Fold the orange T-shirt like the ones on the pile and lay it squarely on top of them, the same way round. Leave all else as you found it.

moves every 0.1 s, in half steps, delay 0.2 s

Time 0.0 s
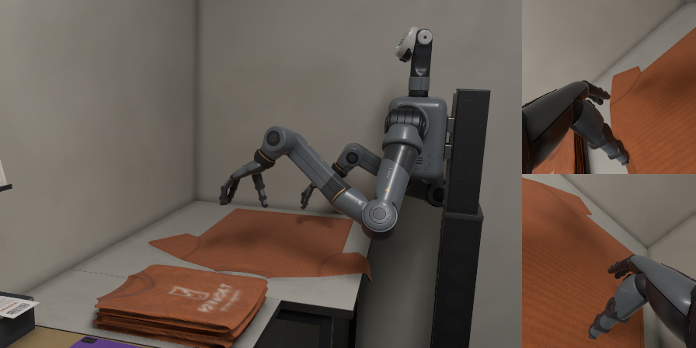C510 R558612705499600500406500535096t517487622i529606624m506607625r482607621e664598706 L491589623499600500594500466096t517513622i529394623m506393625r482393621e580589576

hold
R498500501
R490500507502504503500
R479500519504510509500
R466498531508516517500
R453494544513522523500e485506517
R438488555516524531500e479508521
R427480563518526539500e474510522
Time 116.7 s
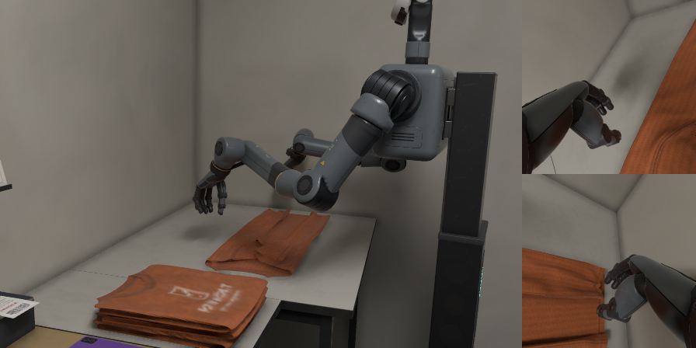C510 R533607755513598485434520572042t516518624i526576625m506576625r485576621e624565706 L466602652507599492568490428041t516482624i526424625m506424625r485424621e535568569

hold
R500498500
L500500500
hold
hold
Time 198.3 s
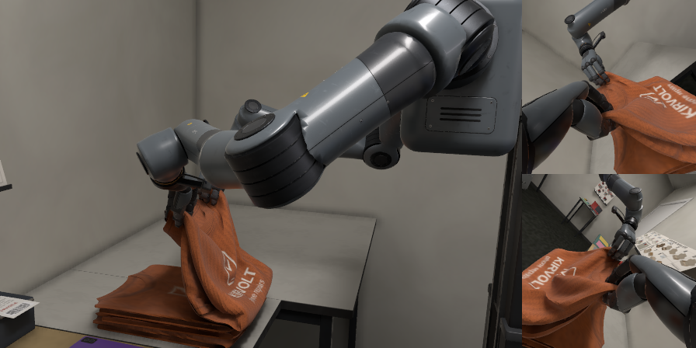C510 R471570554471594480468471410001t516541622i524557624m506559625r487552621e577540572 L458572509486594531478527406002t516461622i524443625m506442625r487448621e501522396

hold
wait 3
R502500499
R504500499 L504500499 B501500500
R509500498 L509500498 B504500500
R512498499 L510500497 B506500501
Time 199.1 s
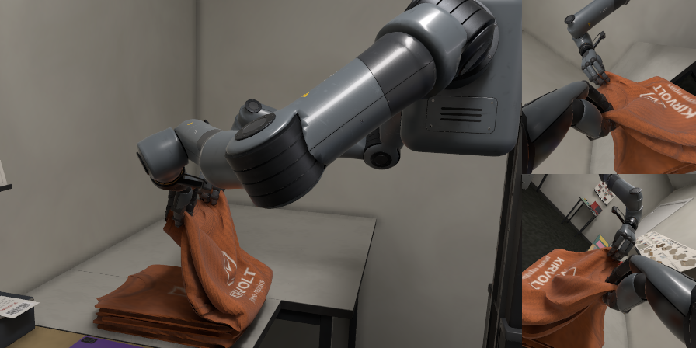C510 R471570554471594480468471410001t516541622i524557624m506559625r487552621e577540572 L459572509486594531477527406002t516461622i524443625m506442625r487448621e501522396

R514500495 L512500496 B508500501
R518502494 L518500494 B509500501
R522500493 L522500493 B511500501
R526498495 L525500493 B513500501
R528500494 L529498495 B514500502
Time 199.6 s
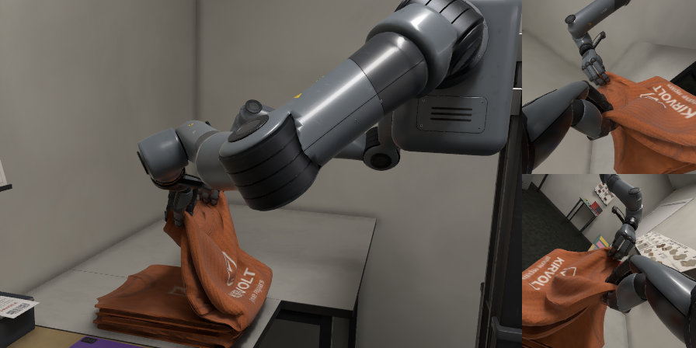C510 R471570554471594480468471410001t516541622i524557624m506559625r487552621e577541573 L458572508486594530478527406002t516461622i524443625m506442625r487448621e499523394

R531500494 L529500495e505496484 B515500502
R531500494 L530500493e507496482 B515500502
R532500493 L530498493500502500500 B516500502
R534500492 L532500493 B516500502
R532498493500502500500 L532500493 B515500502
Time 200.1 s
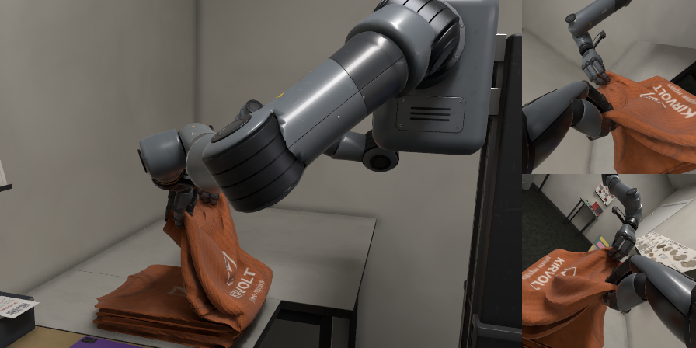C510 R471570554471594480469471410001t516541622i524557624m506559625r487552621e577542575 L458572508486594530478527406002t516461622i524443625m506442625r487448621e494523391

R531498494 L531500494 B514500502
R528500494 L529498495 B514500502
R526500495 L526500495 B513500502
R524500495 L521500494 B511500501
R519498495 L519500495500502500500 B510500501
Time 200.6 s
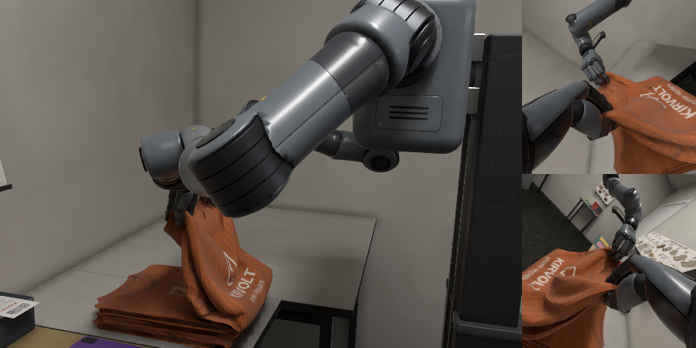C510 R471570554471594480468471410001t516541622i524557624m506559625r487552621e577543577 L459572508486594530479527406002t516461622i524443625m506442625r487448621e490524389

R518500497 L518500497 B508500501
R513498497 L512498499 B506500501
R510500500 L507498500
R506500501500502500500
hold
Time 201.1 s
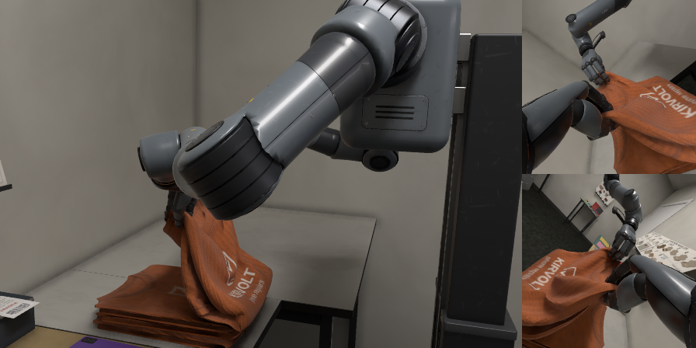C510 R471570554471594480469471410001t516541622i524557624m506559625r487552621e577543577 L458572508486594530478527406002t516461622i524443625m506442625r487448621e488524389

L503498500
hold
hold
hold
hold
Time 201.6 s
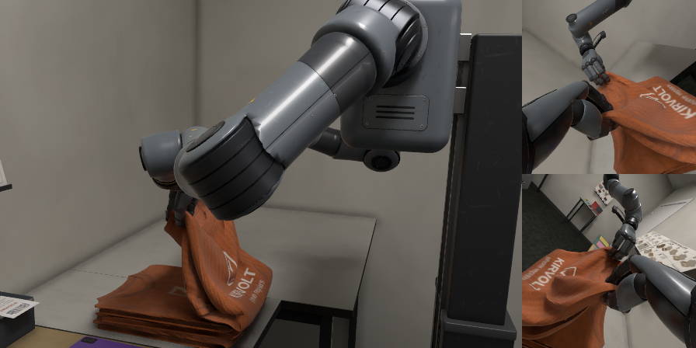C510 R472570554471594480468471410001t516541622i524557624m506559625r487552621e578543577 L459572508486594530478527406002t516461622i524443625m506442625r487448621e489524389

hold
R500498500e500512503 Le498508497
R500498500e498520507 L500498500e495516496
Re498524507 Le495518496
Re496526508 Le494520495
Re494530509 Le492522496
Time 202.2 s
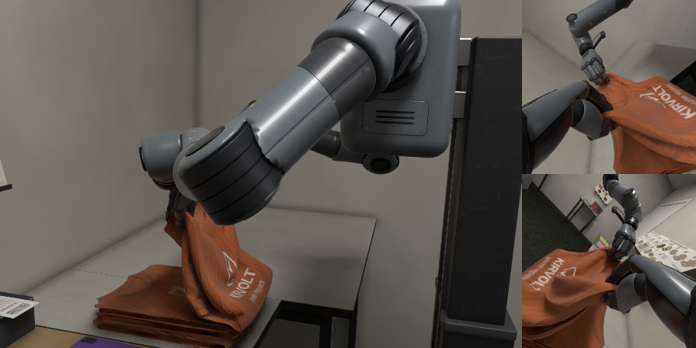C510 R472570554471594480468471410001t516541622i524557624m506559625r487552621e577546578 L459572508486594530478527406002t516461622i524443625m506442625r487448621e488527388

R500498500e493534510 Le492524496
Re493534510 Le492526496
Re493534510 Le492526496
Re492532509 Le492522496
Re492528509 Le493520498
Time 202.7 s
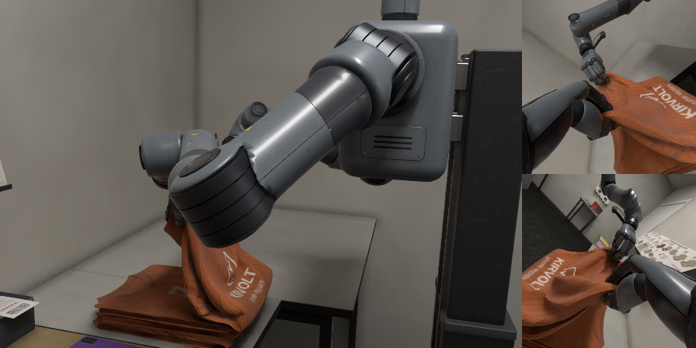C510 R472570554470594480468471410001t516541622i524557624m506559625r487552621e576555581 L459572508486594530478527406002t516461622i524443624m506442625r487448621e486534387

R498500501e493524508 Le494518499
Re495520506 L500500500e494514499
Le496510498
hold
hold
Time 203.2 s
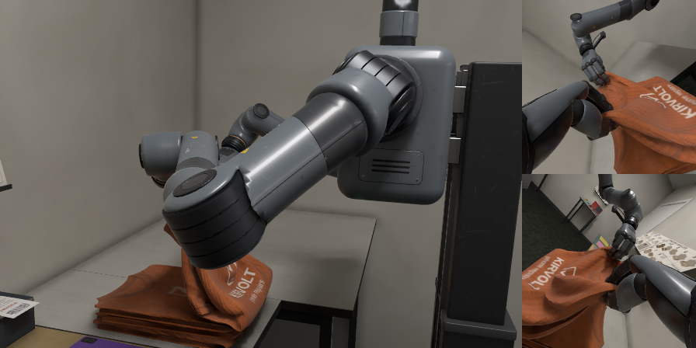C510 R472570554471594480468471410001t516541622i524557624m506559625r487552621e574561582 L459572509486594530478527406002t516461622i524443624m506442625r487448621e484538387

hold
hold
hold
R486508505498502501500 L485506504502502499500
R473514508 L470512510503504500500
R467516510497502500500 L463516514503504500500
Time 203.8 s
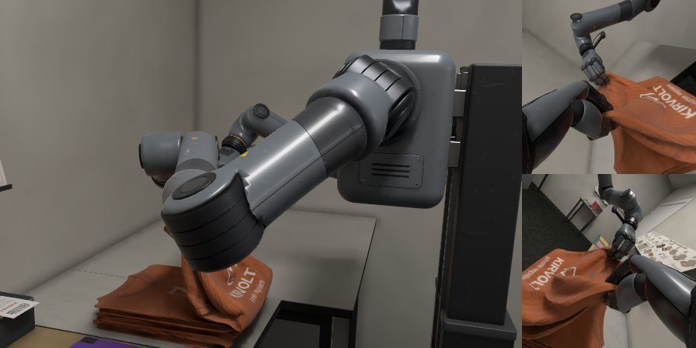C510 R471570554470593480468471410001t516541622i524557624m506559625r487552621e573561582 L459572509486594531478527406002t516461622i524443624m506442625r487448621e484538387

R467518510496502501500 L464518512
R470520510 L467520510503502500500
R473520508498500501500 L472520509
R473522508498500501500 L472520506503500500500
R472522509498500501500 L470522507
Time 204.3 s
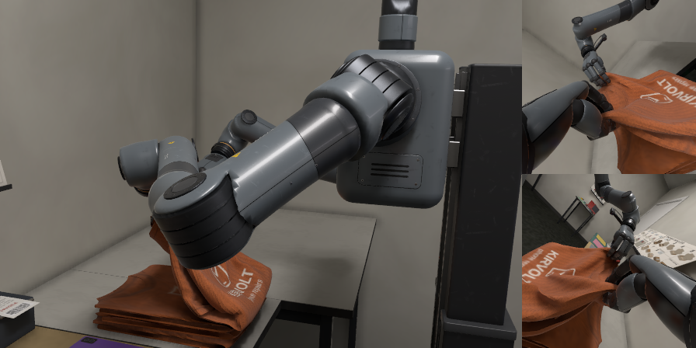C510 R463575556470593478467468411001t516541622i524557624m506559625r487552621e566562582 L449577512487593533475529408002t516461622i524443625m506442625r487448621e481540392

R472526509498500501500 L470526507502500499500
R473528511498500501500 L472528509502500499500
R474530509498498501500 L473530508503498500500
R474530509 L476530505503498500500
R476532508498498501500 L478532504
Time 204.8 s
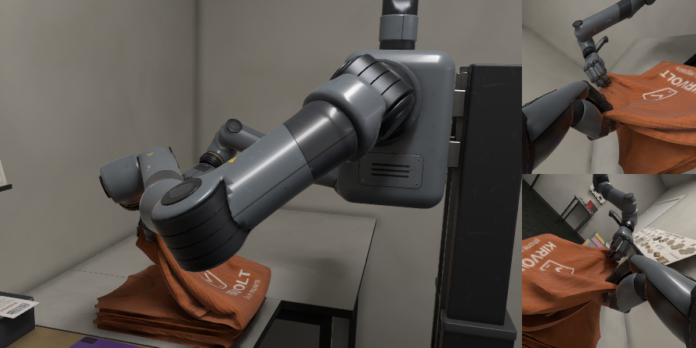C510 R455582559469592476468466412001t516541622i524557624m506559625r487552621e560563581 L441584514488593535476531408002t516461622i524443625m506442625r487448621e479543397

R478532507 L478532504
R485520504 L487520503
R495506504 L496506501
hold
R503498500
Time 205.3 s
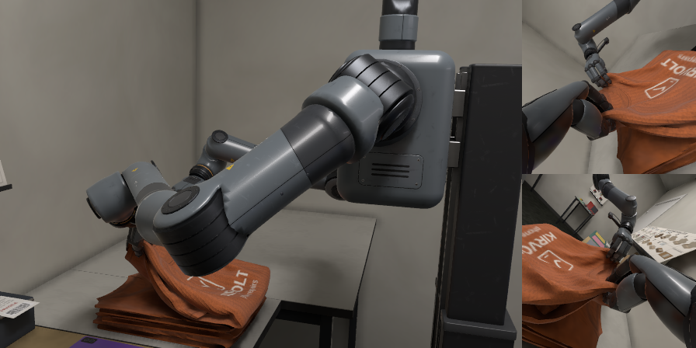C510 R449590561469592474469465412001t516541622i524557624m506559625r487552621e555563580 L436591515488593536476532408002t516461622i524443625m506442625r487448621e479545400

hold
hold
hold
hold
hold
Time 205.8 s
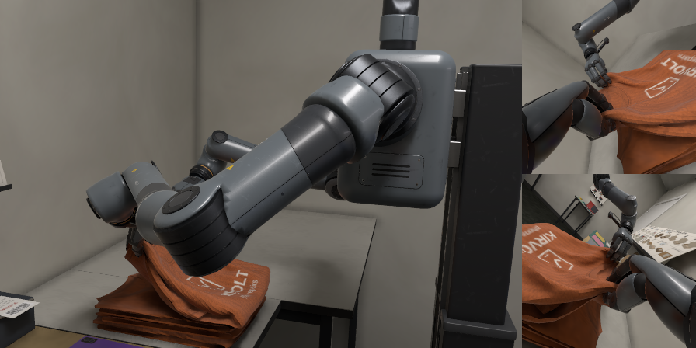C510 R449590561469592475469465412001t516541622i524557624m506559625r487552621e555563580 L436591515488593536476532408002t516461622i524443625m506442625r487448621e479545401

hold
R488514504498498501500 L487514503504500499500
R476526508497498502500 L475528507
R472532509495498504500 L470534507504500499500
R472532509 L472530506506500498500
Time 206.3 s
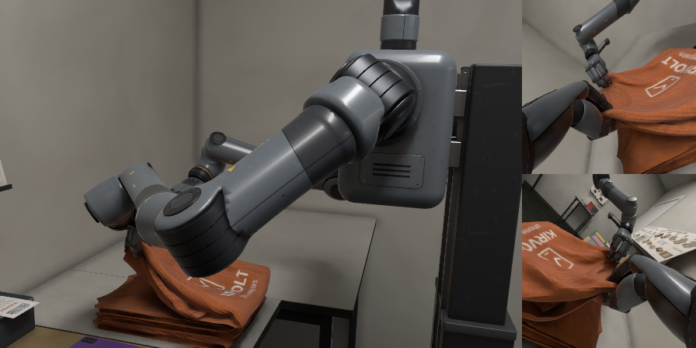C510 R447592562468591473470464412001t516541622i524557624m506559625r487552621e552563579 L434594515488592537476534409002t516461622i524443625m506442625r487448621e479546403

R476530508496498501500 L475530504506500498500
R479528509494498502500 L478528504507500500500
R480528507494500502500 L480528503507500500500
R482528509495500504500 L481530505504500499500
R482526509495498504500 L481528505504500499500
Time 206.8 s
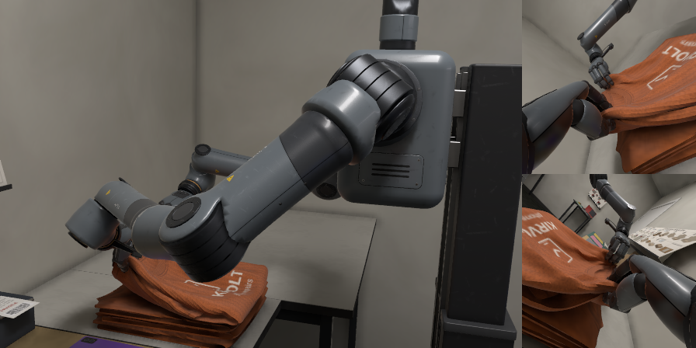C510 R440601564467589468472459413001t516541622i524557624m506559625r487552621e544562577 L427602517489590543477540411002t516461622i524443625m506441625r487448621e480551410

R483526508494498502500 L481526502506502498500
R485526507493498500500 L483526501508502497500
R485526507493498500500 L484526502508500497500m500509496
R486526508494498502500 L484526502506500498500
R489524509494498502500 L487524500506500498500
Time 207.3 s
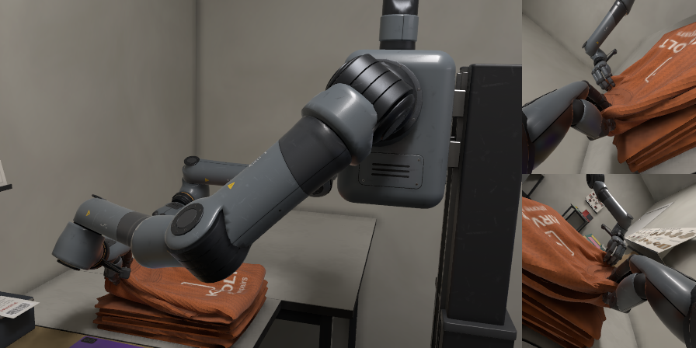C510 R435608566467586462474453416001t516541622i524557624m506560625r487552621e534559575 L422609518492587548477545414002t516461622i524443625m506441625r487448621e480554418

R494514505496500501500 L493514500
hold
L500500500
hold
hold
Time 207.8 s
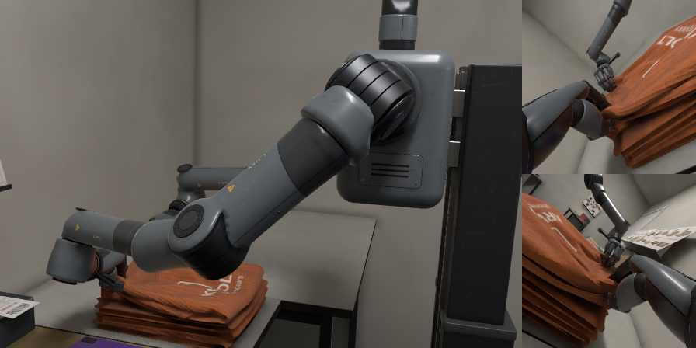C510 R434611567466585459475450417001t516541622i524557624m506560625r487552621e529556574 L420613518493586551477548415002t515461622i524443625m506441625r487448622e480555422

R498502501 Lt504478491
R498504501t503515494i499489496m500492497r500502500 L500502500t503484494i499511496m500507497r500499500
Rt502503499i500497499m500497498r499505500 L499504498502502499500t502496499i500503499m500502499r500495500
R500502500t501494501i500502500m500500499r499507499 Lt501505501i500498500m500499500r499493499
R501502502t501492501i500504500m500502499r499508500 L499502498t501507501i500496500m500497500r499492499
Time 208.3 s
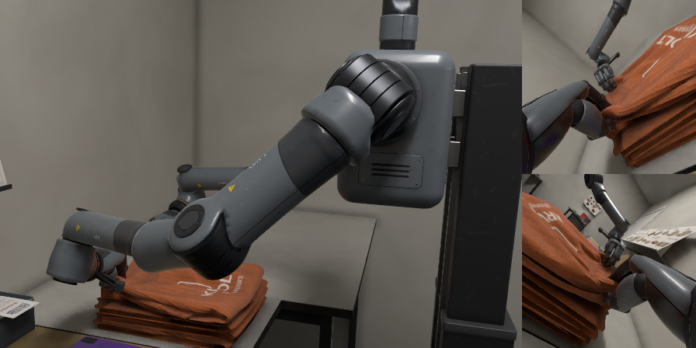C510 R433612567466585459475450417002t516540622i524558625m506560625r487554621e529556574 L420613518493586551477548415003t516462622i524442625m506441625r487446622e480555422

R501502502t501493501i500503500m500501499r500504500 Lm500498499r500496500
R501502502t501493501i500504500m500503500r500504500 L500502497t501505501i500496500m500497500r500496500
R500500503t500497500r500503500 L499500496m500498500
R501500504 L498500494t500501500
R502500506m500501500 L498500494m500499500r500499500
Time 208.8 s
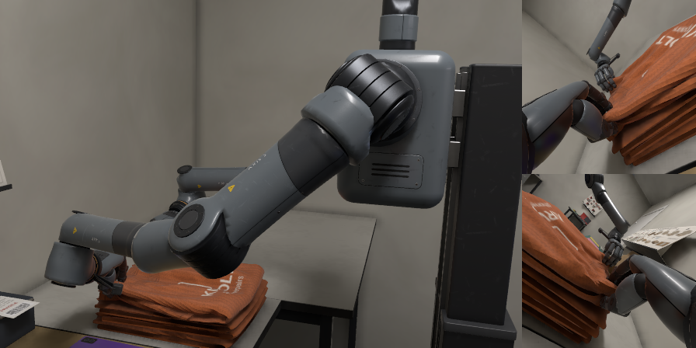C510 R434612567466585459475450417016t517530624i525563625m506562624r486562621e528556574 L420614518494586551477549416015t517470624i525437625m506438625r486437621e480555423

R503500510 L497500490
R504500515 L495500484
R507500520 L494500479
R509500521t500499500r500501500 L493500478t500501500r500499500
R509498521 L493500478
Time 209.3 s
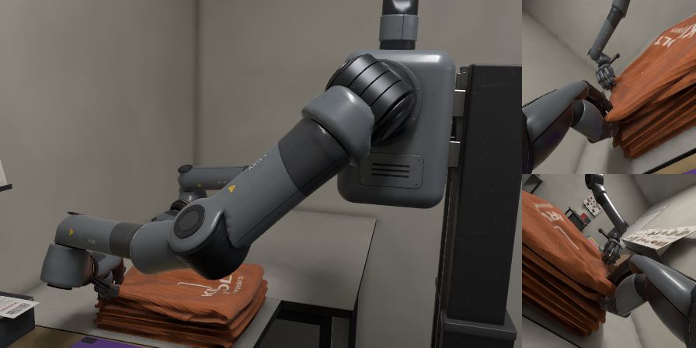C510 R434612571466585459475450417016t517530623i525564625m506563624r486563621e527554575 L419614514493586551477548416016t517469624i525437625m506437625r486437621e480555421

R508498524i500501500m500501500r500501500 L493500478t500501500i500499500m500499500
R508498524 L495498476498500501500t500501500
R509496521t500499500i500501500m500502500r500501500 L495496476t500501500i500498500m500498500r500499500e497494480
R510492520i500501500 L495492476t500501500i500499500
R510490520502500499500t500498500i500502500m500502500r500502500 L495488476t500502500i500498500m500498500r500498500
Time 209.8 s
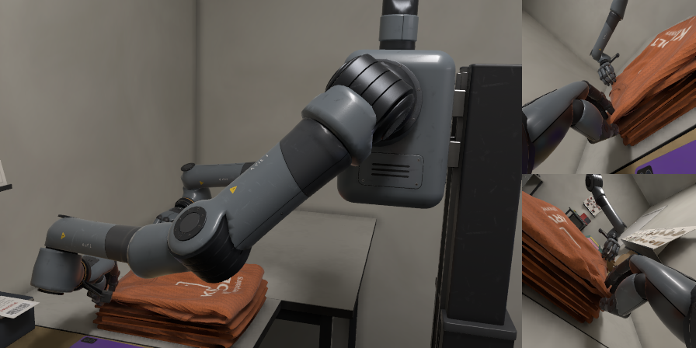C510 R437612577466585459475450417019t517529623i525565625m506564624r486565621e526552577 L417613508493586551477548415019t517471624i525435625m506435625r486435621e480554417

R510486520 L497486480497500500500i500499500
R511484517502500499500t500498500i500502500m500502500r500502500 L501486482t500502500i500498500m500498500r500498500
R509482511503500498500 L503482488497500500500
R508480507 L504480492
R505488504502500499500 L505486496498500501500
